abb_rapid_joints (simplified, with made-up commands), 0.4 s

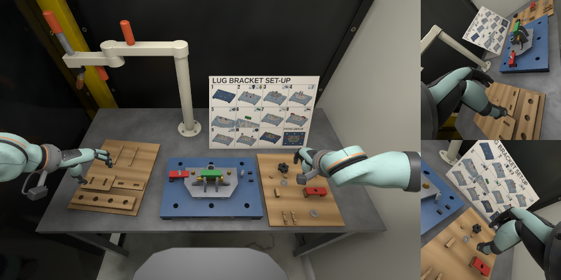R joints 53 80 -81 133 45 -71 108, 379 -266 176, 0 -2 -100, 100 1 0, 27, tips 13 12 105, 13 66 105, 5 37 62. L joints 73 101 -104 129 79 -20 15, 347 317 213, 0 -1 -100, -77 64 0, 60, tips 13 -3 104, 20 -75 105, 5 -75 105. Torso joints 365. Base. Head 0 50. Camera 82 0 690, 62 0 -78, 0 -100 0
T_ROB_R: MoveAbsJ [53.5,80.1,-81.5,133.3,44.8,-71.4,107.5], v10, fine, tool0;
T_ROB_R: g_MoveTo 26.6;
T_ROB_R: Set_thumb [12.7,12.3,104.5];
T_ROB_R: Set_index [12.6,66.4,105.2];
T_ROB_R: Set_middle [5.4,36.6,62.4];
T_ROB_L: MoveAbsJ [72.9,101.0,-103.8,128.7,78.6,-19.8,14.7], v10, fine, tool0;
T_ROB_L: g_MoveTo 59.5;
T_ROB_L: Set_thumb [12.5,-3.4,104.5];
T_ROB_L: Set_index [19.7,-75.5,105.5];
T_ROB_L: Set_middle [5.3,-75.5,105.4];
Set_torso [364.7];
Set_base [0.0,0.0,0.0];
Set_head [0.1,49.9];

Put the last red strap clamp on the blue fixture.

T_ROB_R: MoveAbsJ [45.1,91.3,-84.8,123.3,28.3,-42.7,98.8], v300, fine, tool0;
T_ROB_R: g_MoveTo 27.6;
T_ROB_R: Set_thumb [12.7,11.3,104.5];
T_ROB_R: Set_index [12.6,67.4,105.2];
T_ROB_R: Set_middle [5.4,37.0,62.8];
T_ROB_L: MoveAbsJ [73.0,100.9,-103.8,128.6,78.9,-20.1,14.6], v10, fine, tool0;
T_ROB_L: g_MoveTo 59.7;
T_ROB_L: Set_thumb [12.5,-3.0,104.5];
T_ROB_L: Set_index [19.6,-75.7,105.4];
T_ROB_L: Set_middle [5.4,-75.0,105.4];
Set_base [-0.1,0.0,0.0];
